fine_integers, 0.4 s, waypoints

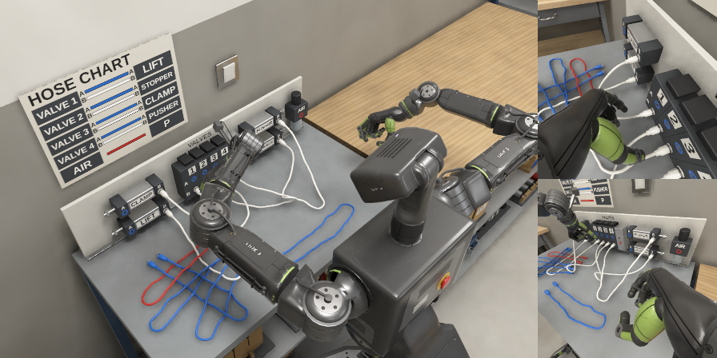R 365 -340 182, -18 65 -74, 96 26 0, 14, tips 17 26 106, 17 67 108, 6 44 74, -10 40 66, -21 39 60. L 620 72 125, 50 -22 -84, 1 -97 26, 49, tips 15 -3 125, 15 -89 125, 7 -44 74, -10 -41 66, -21 -39 60. Base. Camera -284 616 1147, 55 -46 -70, -67 -74 -4
36524,-34036,18247,-15150,-19810,-5792,1407,1702,2638,10629,1742,6729,10799,622,4361,7449,-980,4013,6645,-2136,3930,6015,62001,7197,12470,27887,1065,7529,4860,1504,-280,12469,1520,-8910,12530,665,-4370,7428,-981,-4073,6571,-2147,-3890,5954,0,0,0

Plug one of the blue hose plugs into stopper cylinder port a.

36533,-34027,18247,-15156,-19823,-5793,1406,1697,2567,10616,1740,6735,10804,620,4366,7481,-1016,4042,6607,-2063,3940,5968,62003,7200,12472,27885,1065,7526,2598,1504,-1663,12459,1521,-6817,12544,666,-4370,7378,-984,-4077,6570,-2128,-3888,5964,11,6,0
